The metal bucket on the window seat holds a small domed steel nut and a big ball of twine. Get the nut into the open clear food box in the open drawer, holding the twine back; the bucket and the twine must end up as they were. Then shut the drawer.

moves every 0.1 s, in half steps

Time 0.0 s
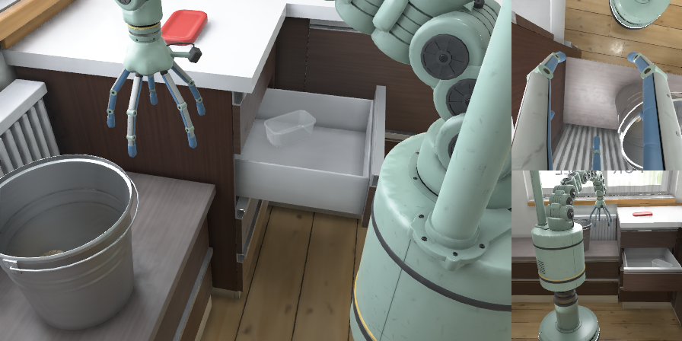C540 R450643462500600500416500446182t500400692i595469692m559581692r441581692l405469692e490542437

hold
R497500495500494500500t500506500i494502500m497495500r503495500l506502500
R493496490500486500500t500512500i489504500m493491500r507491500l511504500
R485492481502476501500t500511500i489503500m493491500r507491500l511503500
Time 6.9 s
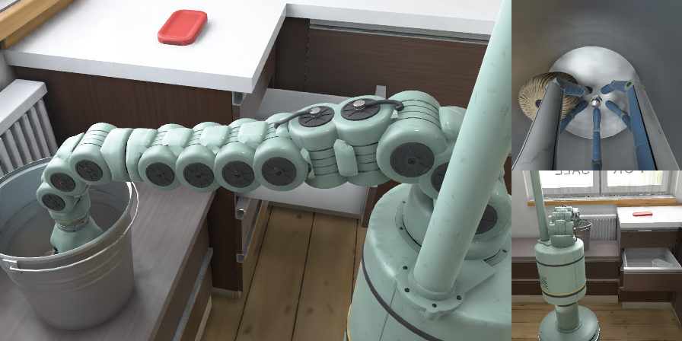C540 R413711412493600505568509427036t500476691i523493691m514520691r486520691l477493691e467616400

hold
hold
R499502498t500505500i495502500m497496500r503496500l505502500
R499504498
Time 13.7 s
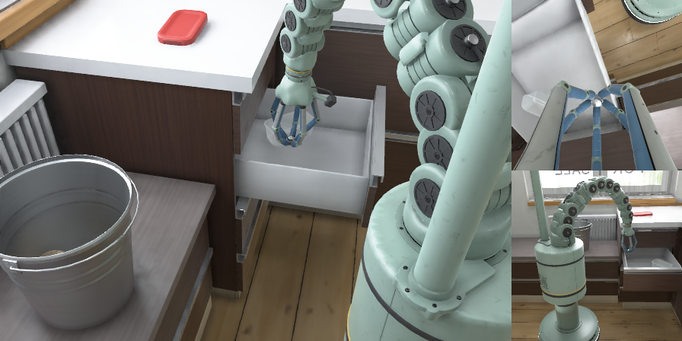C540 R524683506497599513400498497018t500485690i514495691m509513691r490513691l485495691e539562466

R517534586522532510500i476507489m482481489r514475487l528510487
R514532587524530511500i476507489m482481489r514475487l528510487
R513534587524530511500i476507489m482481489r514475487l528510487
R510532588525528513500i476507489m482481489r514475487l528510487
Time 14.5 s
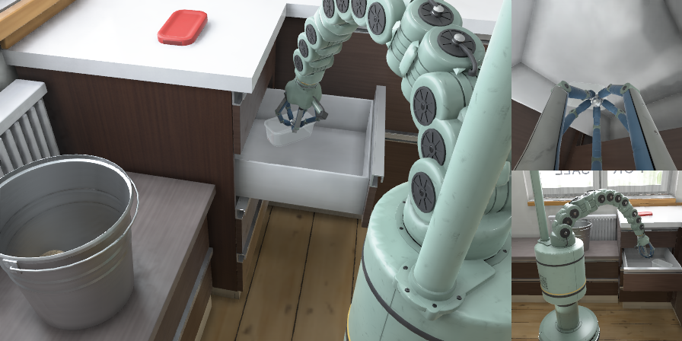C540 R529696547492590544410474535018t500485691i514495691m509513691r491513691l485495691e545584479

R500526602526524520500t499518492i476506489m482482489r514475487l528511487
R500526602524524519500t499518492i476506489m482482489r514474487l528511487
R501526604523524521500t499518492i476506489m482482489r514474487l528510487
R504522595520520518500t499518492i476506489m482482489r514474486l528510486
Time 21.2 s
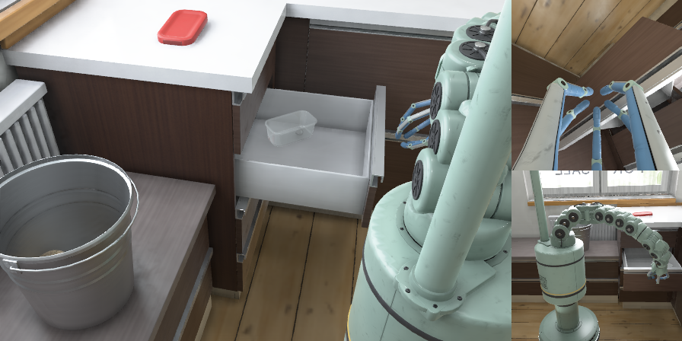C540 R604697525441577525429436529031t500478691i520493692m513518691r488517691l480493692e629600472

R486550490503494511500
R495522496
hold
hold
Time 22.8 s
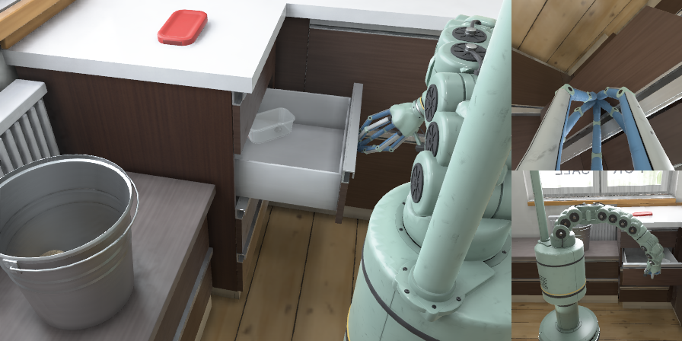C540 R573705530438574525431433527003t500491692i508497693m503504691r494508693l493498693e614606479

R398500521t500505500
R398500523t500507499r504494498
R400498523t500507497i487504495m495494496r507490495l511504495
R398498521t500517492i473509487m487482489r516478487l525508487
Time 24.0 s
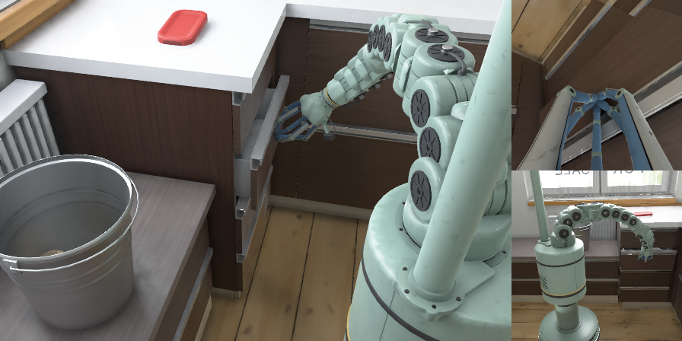C540 R516705542438575524431433527000t500494691i506498693m501501691r496505692l495498693e571608488

R450498508
R459500507
R465500507
R474500505
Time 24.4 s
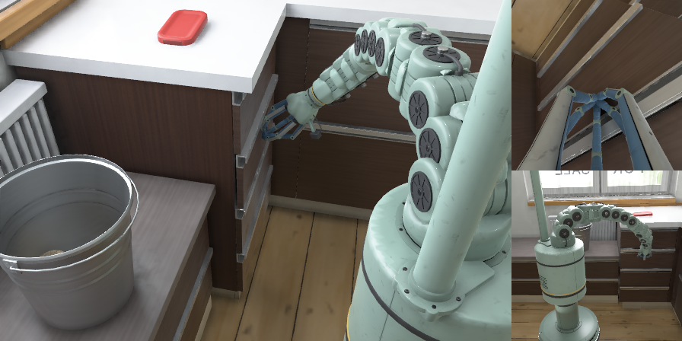C540 R508705543438575524431433527000t500494691i506498693m501501691r496505692l495498693e565610488

R482498505
R490498505
hold
hold
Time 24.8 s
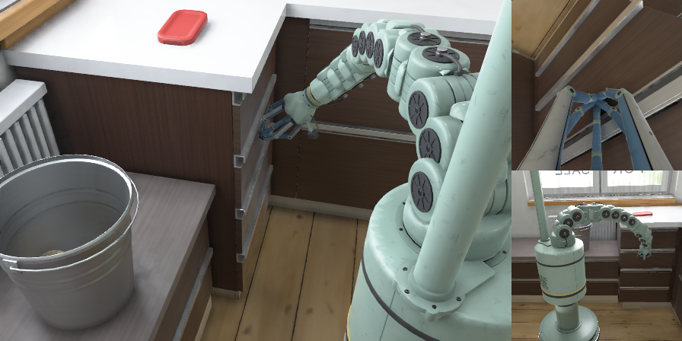C540 R507705543438574524431433527000t500494691i506498693m501501691r496505692l495498693e564610488

R495498503
hold
R506496500t500528484i458514472m478469475r526465473l541513473
R526492495t500507493i483505487m493491490r510486488l516505488
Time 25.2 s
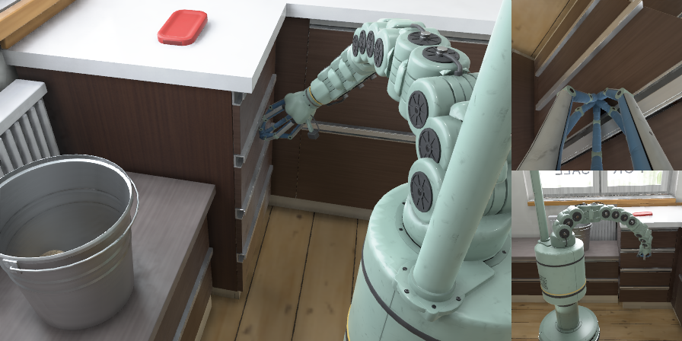C540 R507705543437574524431433527000t500494691i506498693m501501690r496506692l495498692e564610488

R553486490t500481499i515495497m512517499r491512497l484495497
R573480484t500478501i526492500m519526502r484522500l473491500
R578470476t500476503i524492502
R578452475i513496501
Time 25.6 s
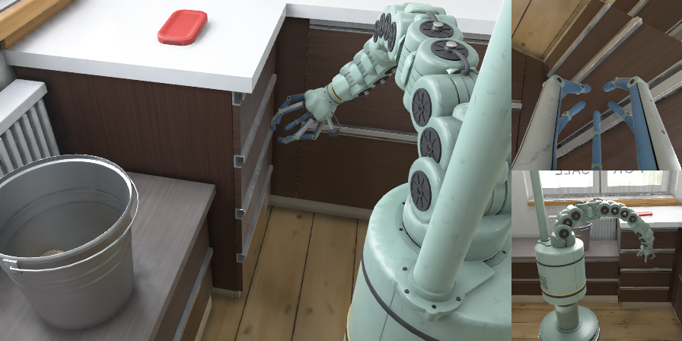C540 R522699540438574526431433527051t500468691i531490692m519526691r481526692l469490692e574602487

R568452474
R556456479
R536472483
R517486492
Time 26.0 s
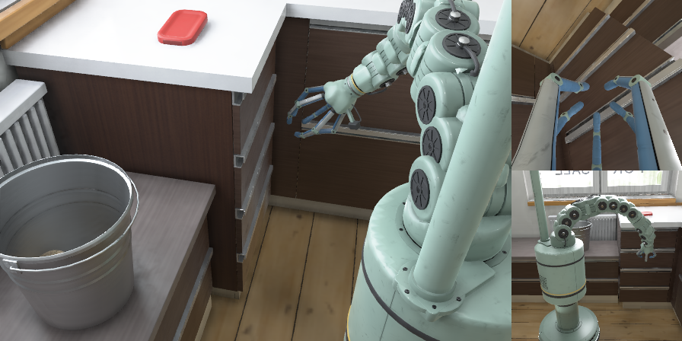C540 R532692536438574525431433527055t500466692i533489691m520527691r480528692l468490692e583592484

hold
hold
hold
hold
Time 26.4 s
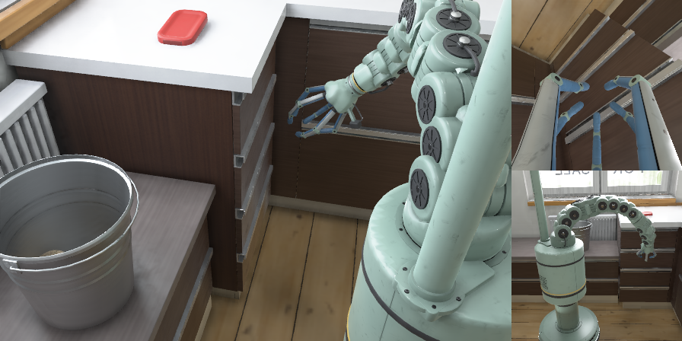C540 R532692536438575525431433527055t500466692i533489691m520527691r480528692l468490692e584592484

hold
hold
hold
hold
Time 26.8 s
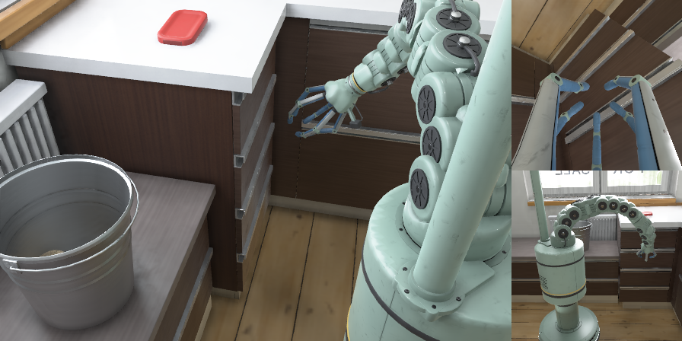C540 R532692536438575524431433527055t500466692i533489691m520527691r480528692l468490692e584592484

hold
hold
hold
hold
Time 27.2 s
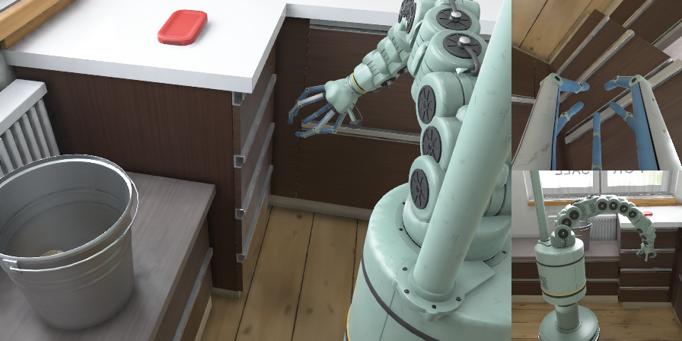C540 R532692536438575524431433527055t500466692i533489691m520527691r480528692l468490692e584592484

done
